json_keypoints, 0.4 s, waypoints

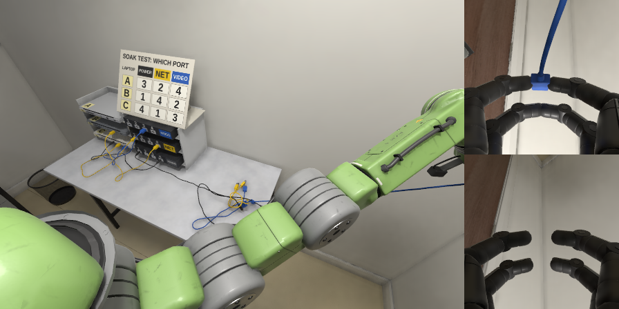R 510 -412 1201, 50 -35 -79, 57 82 0, 20, tips 18 -18 131, 18 18 130, -18 18 131, -18 -18 131. L 626 -377 1267, 27 -74 -61, 94 34 0, 14, tips 18 13 130, 18 -17 130, -18 -5 131, -18 5 131. Base. Head 25 41. Camera 111 33 1600, 68 32 -66, 42 -91 0
{"right": {"points": [449.3, -369.7, 1295.5, 498.1, -428.7, 1200.9, 521.2, -395.6, 1200.8], "thumb": [18.4, -17.9, 130.7], "index": [18.4, 18.5, 130.2], "middle": [-18.4, 17.7, 130.9], "ring": [-18.4, -18.2, 130.6]}, "left": {"points": [593.3, -287.6, 1340.2, 641.9, -370.8, 1266.7, 609.7, -382.6, 1266.8], "thumb": [18.1, 13.2, 129.8], "index": [18.4, -17.1, 130.3], "middle": [-18.4, -4.9, 131.2], "ring": [-18.4, 4.9, 130.9]}, "base": [0.0, 0.0, 0.000], "head": [0.434, 0.721]}

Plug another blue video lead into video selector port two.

{"right": {"points": [449.3, -369.6, 1295.5, 497.9, -428.9, 1201.0, 521.3, -395.4, 1200.9], "index": [18.4, 18.6, 130.3], "middle": [-18.4, 17.6, 131.0], "ring": [-18.4, -18.8, 130.5]}, "left": {"points": [592.0, -281.8, 1345.4, 634.6, -367.0, 1271.7, 615.9, -374.1, 1271.8], "thumb": [18.3, 1.1, 122.3], "index": [22.4, 1.9, 119.4], "middle": [-18.4, 16.9, 114.9], "ring": [-18.4, -16.1, 115.1]}, "base": [0.0, -0.1, 0.000], "head": [0.433, 0.722]}
